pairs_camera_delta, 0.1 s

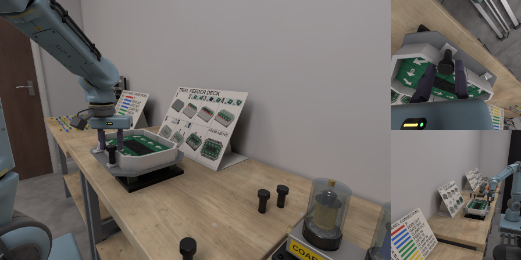R -257 45 573, -2 97 25, -100 -1 -5, 37. Base. Camera 315, 2 -97 -26

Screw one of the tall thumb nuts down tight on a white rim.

position x=+2 y=+1 z=-7 rotation rx=+0.8 ry=-22.8 rz=-5.6
